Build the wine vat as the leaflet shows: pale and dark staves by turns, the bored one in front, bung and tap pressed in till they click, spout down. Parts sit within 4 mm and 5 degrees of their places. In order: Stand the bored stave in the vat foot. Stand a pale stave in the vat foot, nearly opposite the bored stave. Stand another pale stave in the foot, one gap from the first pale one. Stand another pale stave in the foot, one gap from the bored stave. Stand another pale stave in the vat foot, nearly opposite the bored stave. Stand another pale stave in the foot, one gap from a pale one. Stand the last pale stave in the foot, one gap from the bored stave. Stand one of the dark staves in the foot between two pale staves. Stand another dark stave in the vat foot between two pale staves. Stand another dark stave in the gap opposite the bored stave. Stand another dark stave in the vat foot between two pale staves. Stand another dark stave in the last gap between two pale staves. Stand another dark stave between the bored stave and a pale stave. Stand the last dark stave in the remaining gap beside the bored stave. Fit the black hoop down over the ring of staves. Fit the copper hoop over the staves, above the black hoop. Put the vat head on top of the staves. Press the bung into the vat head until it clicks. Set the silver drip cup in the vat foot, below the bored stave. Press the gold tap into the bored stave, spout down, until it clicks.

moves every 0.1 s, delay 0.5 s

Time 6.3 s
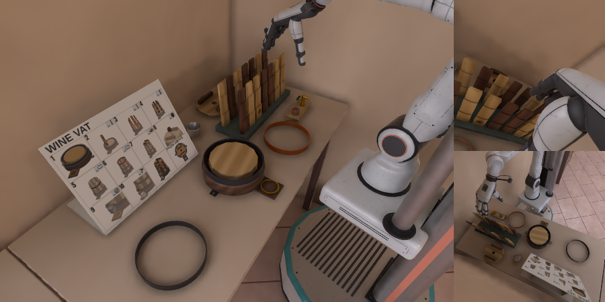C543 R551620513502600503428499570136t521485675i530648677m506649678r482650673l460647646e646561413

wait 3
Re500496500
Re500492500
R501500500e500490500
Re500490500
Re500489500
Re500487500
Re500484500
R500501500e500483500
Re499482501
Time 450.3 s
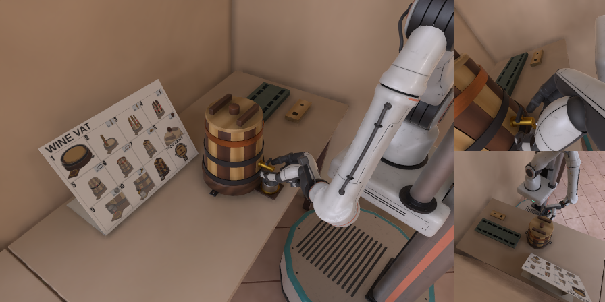C543 R537668416430554547558504581026t522533676i521601678m509561604r486557591l469556583e596546388

R513492491t500496500i500503500
R516491489500502500500
R521486489500506500500t500493500i500507500
R523483490499509500500t500497500i500503500
R523480492499511500500t500493500i500507500
R520480495500513500500t500498500i500502500
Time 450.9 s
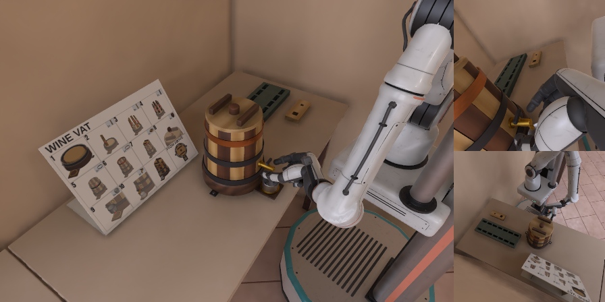C543 R539667414431554548559504581031t522530676i522603678m509562606r486557593l470555585e598545388

R518481496501514500500t500493500i500507500
R518483497501514500500t500498500i500502500
R517484497500513501500t500493500i500506500
R515486498500511501500t500498500i500501500
R512488499501509500500t500493500i500506500
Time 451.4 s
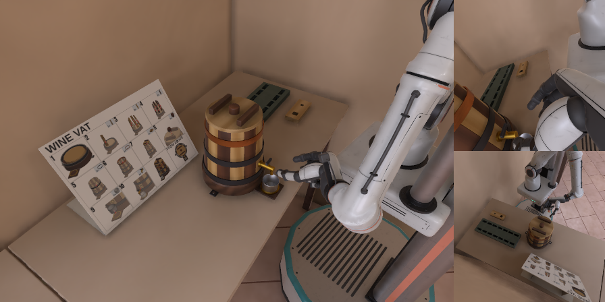C543 R551658409438555556569505572042t521523676i522610678m509562606r486557593l470555585e604541389

R509491500501508500500t500499500i500501500
R507493500500506501500t500494500i500507500
R506495500500504501500t500490500i500510500
Rt500485500i500515500
Rt500483500i500516500
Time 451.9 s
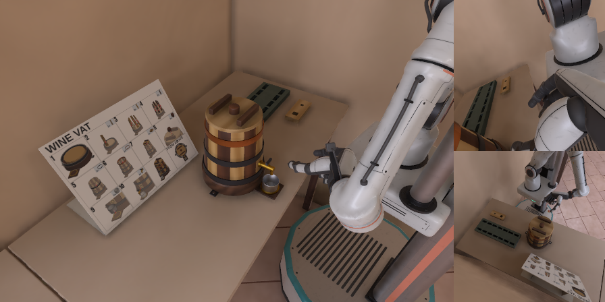C543 R561650407452555568584505555051t521517676i522616678m509562606r486557593l470555585e606539392

Rt500486500i500513500
hold
hold
R501499501
hold
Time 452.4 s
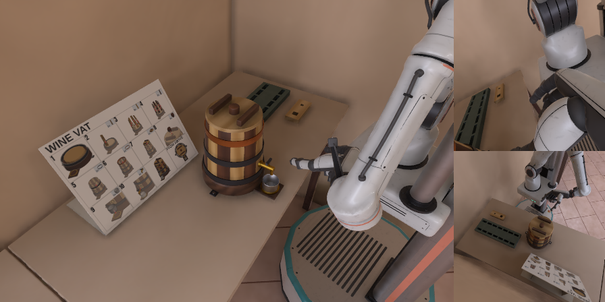C543 R564647407457555572588505548073t521502677i521631678m509562606r486557593l470555585e607539393

hold
R500500501
hold
hold
hold
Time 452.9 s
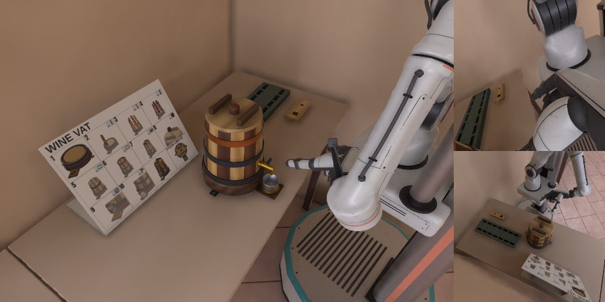C543 R565647407457554572588505548090t521491677i521642678m509562606r486557593l470555585e607539393

hold
hold
hold
hold
hold
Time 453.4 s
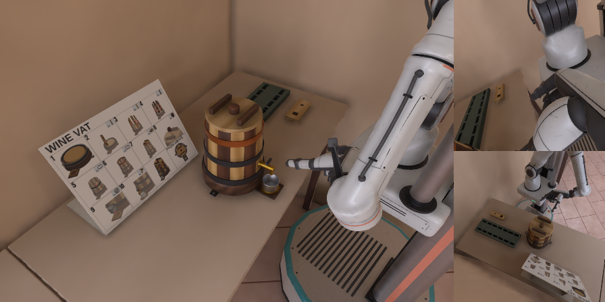C543 R564647407457554572588505548090t521491677i521642678m509562606r486557593l470555585e607539393

done
